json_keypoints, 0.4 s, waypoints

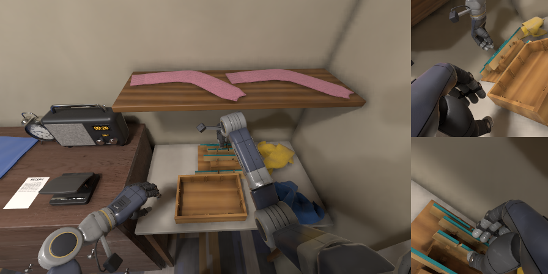R 638 -101 918, 0 0 -100, 100 -2 0, 21, tips 15 29 124, 21 65 125, 4 66 125, -12 66 122, -28 68 109. L 368 152 937, 37 -29 -88, -70 54 -47, 29, tips 15 -25 124, 21 -69 125, 4 -69 125, -12 -70 122, -28 -72 109. Base. Head -3 44. Camera 114 -4 1473, 71 -4 -70, -5 -100 0
{"right": {"points": [638.1, -100.8, 1037.7, 617.3, -100.7, 917.7, 658.7, -101.3, 917.7], "thumb": [14.8, 28.8, 124.1], "index": [21.0, 64.8, 125.1], "middle": [4.1, 65.7, 125.1], "ring": [-12.4, 65.8, 121.7], "little": [-27.7, 68.0, 109.2]}, "left": {"points": [323.8, 186.8, 1042.9, 351.4, 165.3, 925.5, 385.6, 138.8, 948.7], "thumb": [15.1, -25.0, 124.1], "index": [21.0, -69.1, 125.2], "middle": [4.1, -69.0, 125.3], "ring": [-12.5, -70.0, 121.7], "little": [-27.7, -71.8, 109.2]}, "base": [0.0, 0.0, 0.000], "head": [-0.054, 0.774]}

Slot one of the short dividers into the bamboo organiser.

{"right": {"points": [635.6, -103.2, 998.1, 614.7, -103.2, 878.1, 656.5, -103.8, 878.1], "thumb": [14.9, 28.4, 124.1], "index": [21.0, 65.0, 125.1], "middle": [4.1, 65.9, 125.2], "ring": [-12.5, 65.7, 121.8], "little": [-27.6, 67.8, 109.2]}, "left": {"points": [324.0, 186.9, 1042.7, 351.7, 165.5, 925.3, 386.0, 138.8, 948.6], "thumb": [15.2, -24.7, 124.1], "index": [21.0, -69.3, 125.2], "middle": [4.1, -68.9, 125.4], "ring": [-12.5, -69.9, 121.7], "little": [-27.6, -71.7, 109.2]}, "base": [0.0, 0.1, 0.000]}
